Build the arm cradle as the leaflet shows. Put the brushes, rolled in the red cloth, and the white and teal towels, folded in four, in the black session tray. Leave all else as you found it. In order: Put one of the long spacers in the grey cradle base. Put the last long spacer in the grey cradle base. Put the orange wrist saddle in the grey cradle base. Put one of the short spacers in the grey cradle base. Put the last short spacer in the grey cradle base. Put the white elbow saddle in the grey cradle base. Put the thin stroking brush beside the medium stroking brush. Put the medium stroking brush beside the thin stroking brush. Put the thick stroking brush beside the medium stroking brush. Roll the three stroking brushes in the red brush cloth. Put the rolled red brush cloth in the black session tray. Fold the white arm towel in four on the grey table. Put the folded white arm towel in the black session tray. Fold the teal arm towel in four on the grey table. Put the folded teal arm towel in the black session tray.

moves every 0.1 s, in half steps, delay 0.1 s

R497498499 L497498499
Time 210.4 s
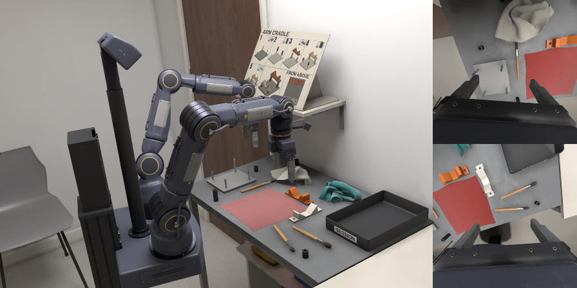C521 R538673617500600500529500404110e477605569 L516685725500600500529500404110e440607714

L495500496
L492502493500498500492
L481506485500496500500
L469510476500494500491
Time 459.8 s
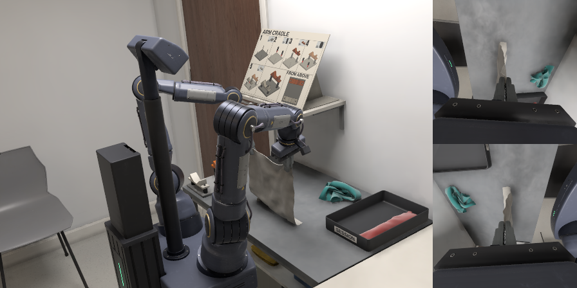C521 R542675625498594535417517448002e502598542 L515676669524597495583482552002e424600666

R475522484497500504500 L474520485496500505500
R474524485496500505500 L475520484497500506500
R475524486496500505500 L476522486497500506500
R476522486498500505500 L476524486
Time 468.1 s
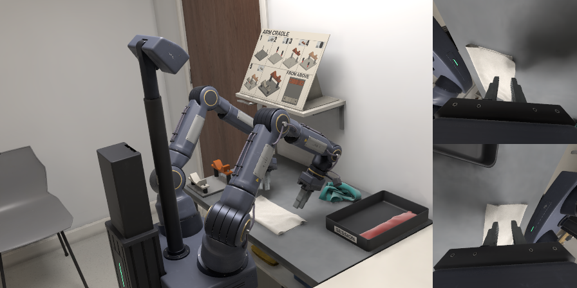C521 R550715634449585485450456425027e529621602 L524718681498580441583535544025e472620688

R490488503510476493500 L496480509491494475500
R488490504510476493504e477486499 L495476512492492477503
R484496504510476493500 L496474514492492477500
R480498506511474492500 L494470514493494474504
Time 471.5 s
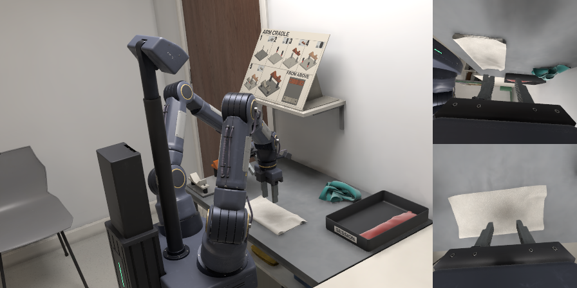C521 R527713647500600500553500415049e506605591 L521703690543559432585500553044e450616694

R495518503
R493520504
R494522506500498500500
R496522505
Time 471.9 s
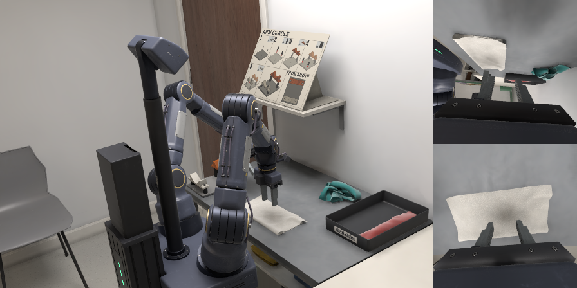C521 R526718649500600500553500415049e506607594 L521703690543559432585500553044e450616694

R496522505
R494522506
R496522505
R496522502
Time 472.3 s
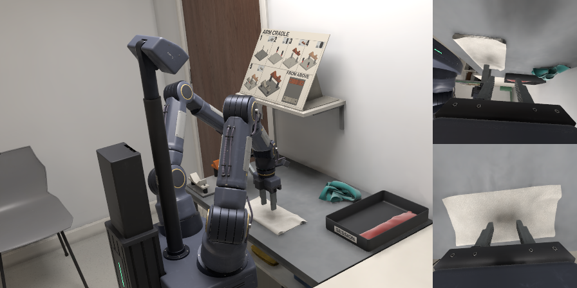C521 R525723650500600500554500416049e507609598 L521703690543559432585500553044e450616694

R498522501
R499520498
R501518497
R501514497
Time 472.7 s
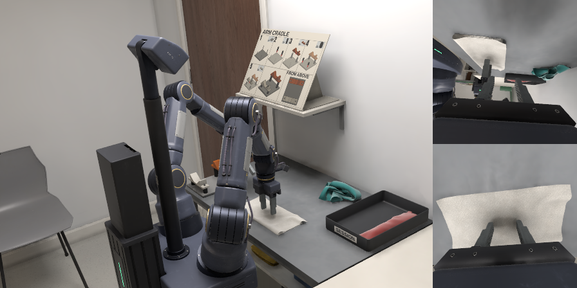C521 R525728651500600500554500416049e507611601 L521703690543559432585500553044e450616694

R499512498
R496508497
hold
R498500496
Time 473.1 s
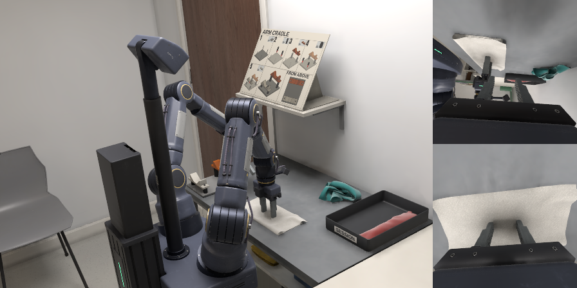C521 R525730651500600500554500416049e507612602 L521703690543559432585500553044e450616694

R499500498500500500495
hold
hold
hold
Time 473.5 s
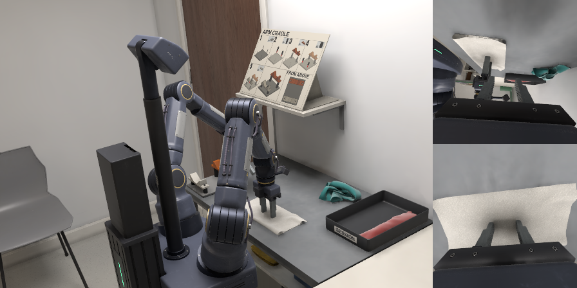C521 R525730651500600500554500416044e507612603 L521703690543559432585500553044e450616694

R501500497500500500495
hold
hold
hold
R498500496500500500496
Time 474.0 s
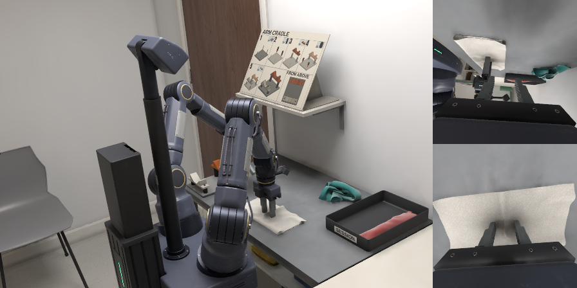C521 R525730651500600500554500416039e508612603 L521703690543559432585500553044e450616694

hold
R499500498500500500495
hold
hold
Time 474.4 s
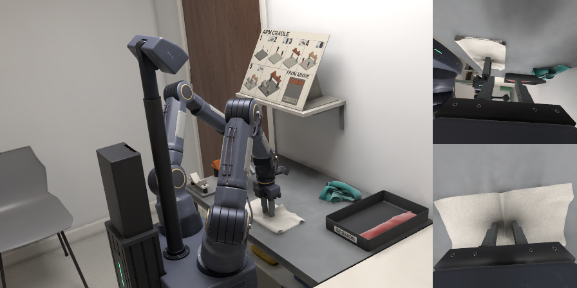C521 R525730651500600500554500416030e508612603 L521703690543559432585500553044e450616694

R501500497500500500495
hold
hold
R499500498502500499496
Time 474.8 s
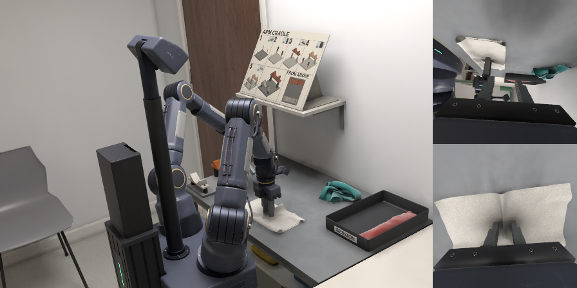C521 R525730651500600500554500416026e508612603 L521703690543559432585500553044e450616694

hold
hold
hold
R499500498500500500494
hold
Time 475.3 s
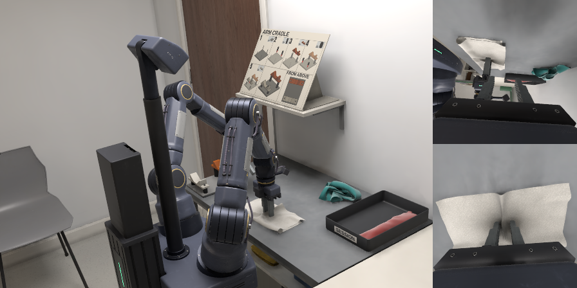C521 R525730651500600500554500416017e507612602 L521703690543559432585500553044e450616694

hold
hold
R501500497500500500496
hold
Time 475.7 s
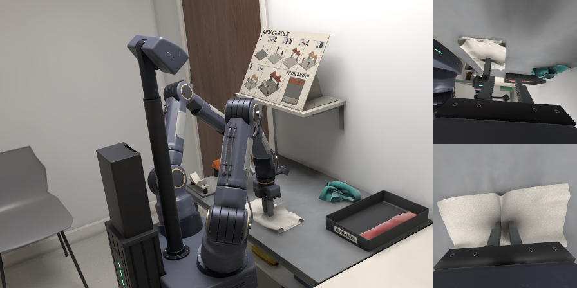C521 R525730651500600500554500416013e508612602 L521703690543559432585500553044e450616694

hold
hold
R498500496500500500496
hold
R499500498
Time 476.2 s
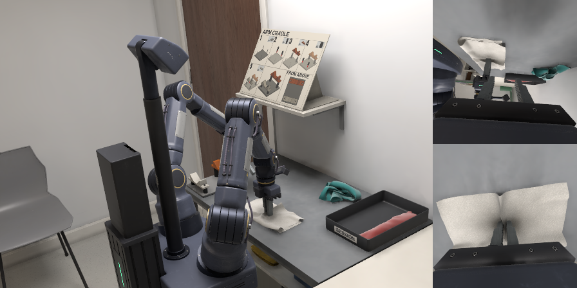C521 R525730651500600500554500416007e508612602 L521703690543559432585500553044e450616694

hold
R499500498500500500497
hold
R499500498500500500505
hold
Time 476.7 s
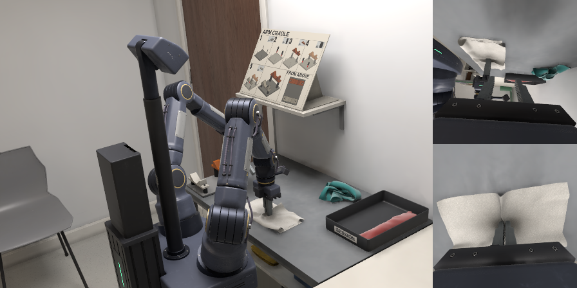C521 R525730651500600500554500416002e507612603 L521703690543559432585500553044e450616694

R501500497500500500495
hold
hold
hold
hold
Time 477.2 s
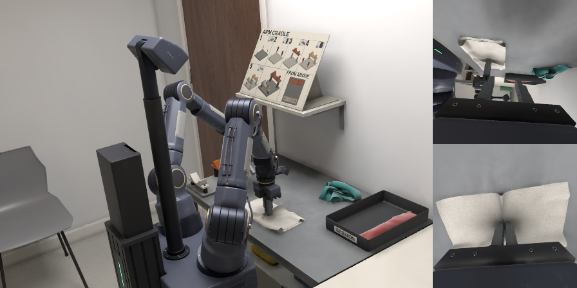C521 R525730651500600500554499416002e508612603 L521703690543559432585500553044e450616694

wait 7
R499500498
R496498497
R497496499
R499492498
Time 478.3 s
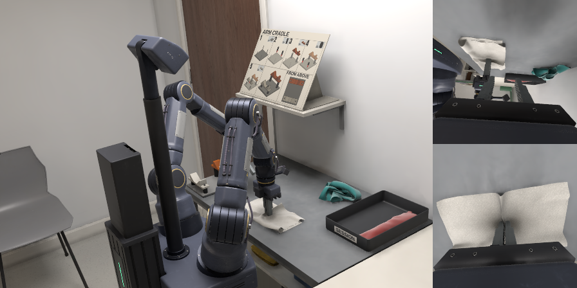C521 R525730651500600499554499416002e507612603 L522703690543559432585500553044e450616694

R502488499
R502484499
R501482497
R501484497
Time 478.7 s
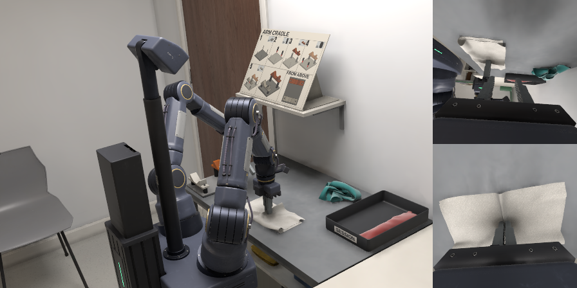C521 R525727651500600500554499416002e507611601 L521703690543559432585500553044e450616694

R499484498
R499482498
R499484498
R499488498
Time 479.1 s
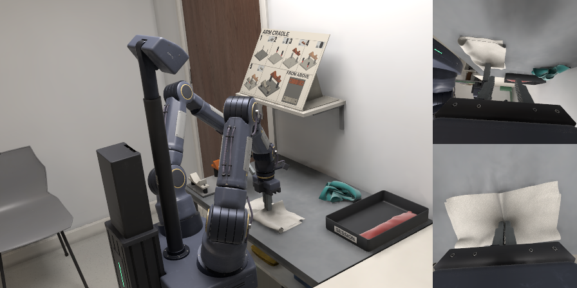C521 R525724651500600500554499416002e506609599 L521703690543559432585500553044e450616694

R499492498
R500494500
hold
hold
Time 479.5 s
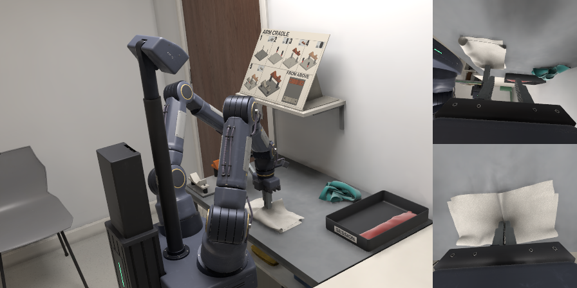C521 R525722651500600500554499416002e506609598 L521703690543559432585500553044e450616694

hold
R498502496
R498504496
R501506497
R502508499
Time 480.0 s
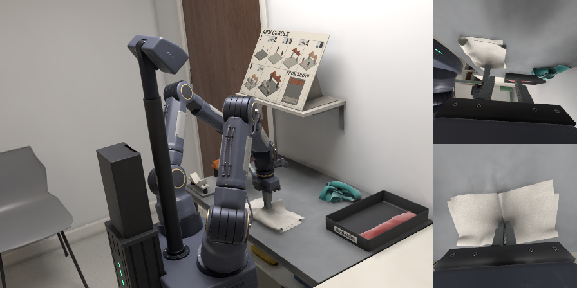C521 R525723651500600499554499416002e506609599 L521703690543559432585500553044e450616694

R502512499
R501516497
R499514498
R497512499
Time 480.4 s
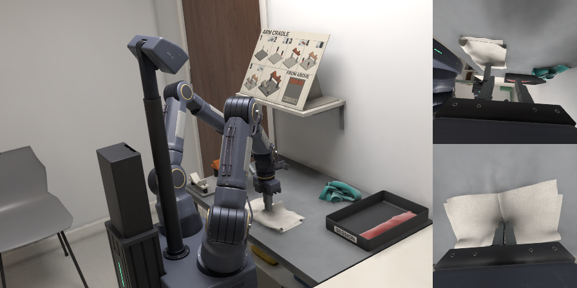C521 R525726651500600499554499416002e507611601 L521703690543559432585500553044e450616694

hold
R498502496500500500514
R500500496500500500511
hold
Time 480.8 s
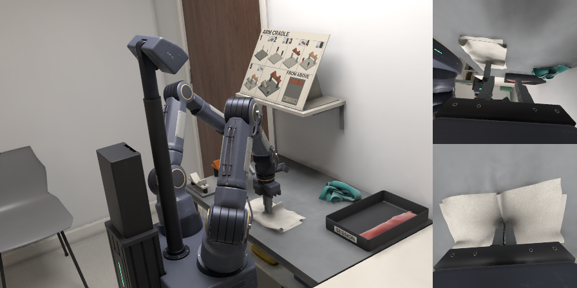C521 R525728651500600499554499416002e507611601 L521703690543559432585500553044e450616694

R499500498
hold
hold
R499498498502500499514
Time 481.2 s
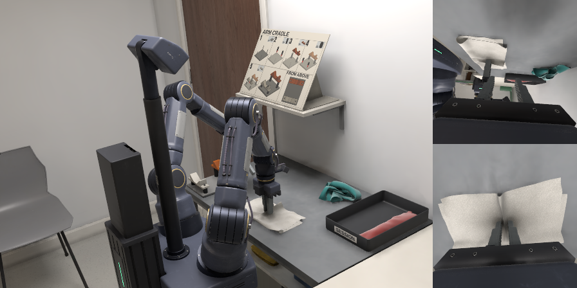C521 R525728651500600499554499416013e507611602 L521703690543559432585500553044e450616694

hold
hold
hold
R501500497501500502514
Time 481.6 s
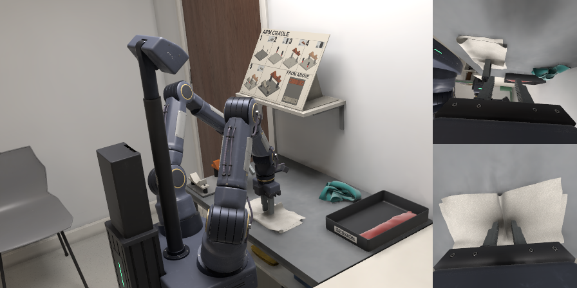C521 R525728651501600500554500416027e507611601 L521703690543559432585500553044e450616694

hold
hold
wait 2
R499498498
hold
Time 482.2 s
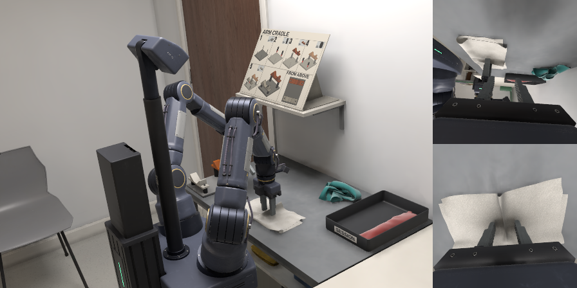C521 R525728651500600500554500416041e508611601 L521703690543559432585500553044e450616694

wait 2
R501500497
R501502497
R499506498
R499508498
R498508496
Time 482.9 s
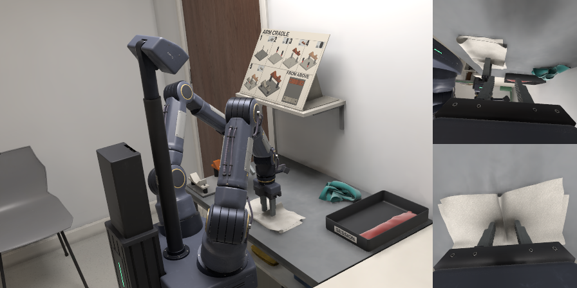C521 R525729651500600500554500416041e508612602 L521703690543559432585500553044e450616694

R498506496
R501506497
R504506498
hold
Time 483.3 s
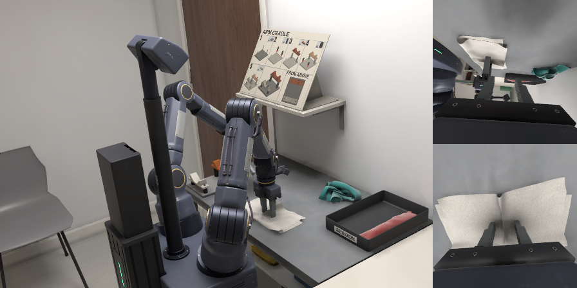C521 R525730651500600500554500416041e508612603 L521703690543559432585500553044e450616694

R501506497
hold
R501506497500500500495
hold
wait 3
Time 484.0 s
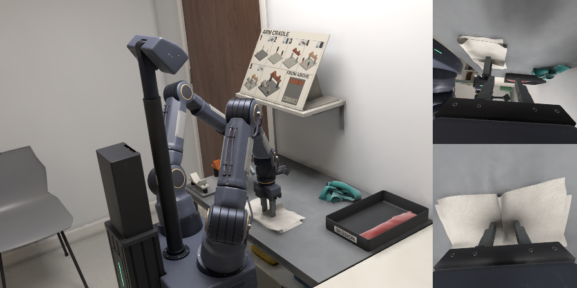C521 R525730651500600500554500416036e508612603 L521703690543559432585500553044e450616694

hold
R501506497500500500496
hold
R500506496500500500497
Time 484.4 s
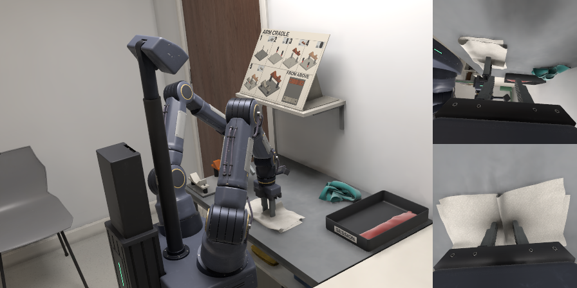C521 R525730651500600500554500416033e508613603 L521703690543559432585500553044e450616694

hold
R500506496500500500496
hold
R500506496500500500496
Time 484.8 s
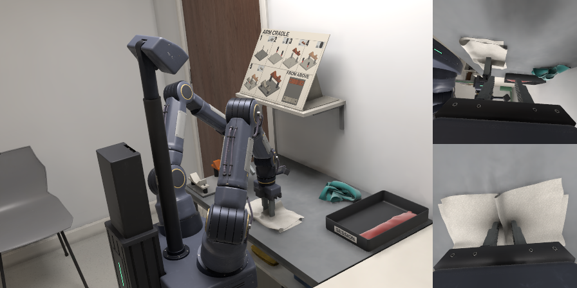C521 R525730651500600500554500416027e508612603 L521703690543559432585500553044e450616694

hold
R498506496500500500496
hold
R500506496500500500496
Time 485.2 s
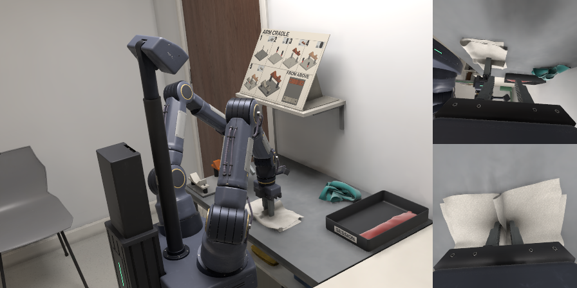C521 R525730651500600500554500416019e508612603 L521703690543559432585500553044e450616694

hold
R500506496500500500497
hold
R498506496500500500496
